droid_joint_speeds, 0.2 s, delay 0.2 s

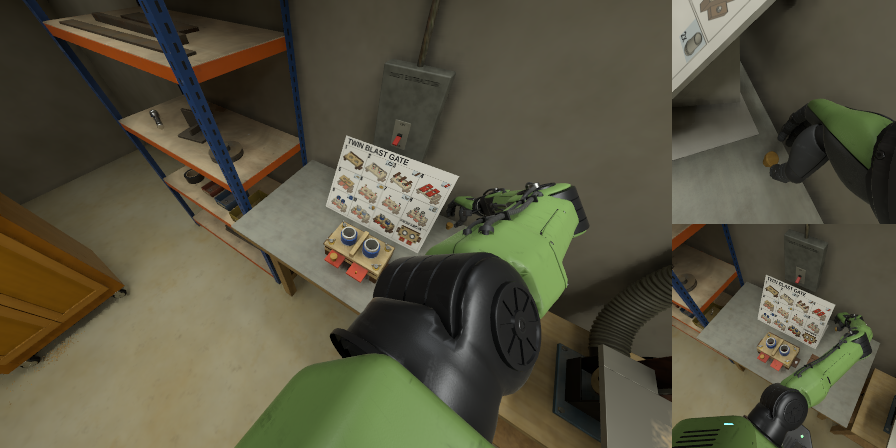R joints -52 71 42 21 107, 128 -772 61, 1 -1 -100, 71 -70 1, 37, tips 15 21 125, 23 73 125, 6 73 126, -10 40 66. Torso joints 844. Base. Head -49 52. Camera 100 -57 732, 41 -47 -78, -75 -66 0

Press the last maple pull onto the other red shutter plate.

[0.02, -0.01, -0.01, 0.00, -0.02, 0.61, 0.000, 0.000, 0.000, 0.000, 0.000, 0.000, 0.000, 0.000, 0.000, 0.000, 0.000, 0.000, 0.002, 0.000, 0.000, 0.00, 0.00, 0.00]
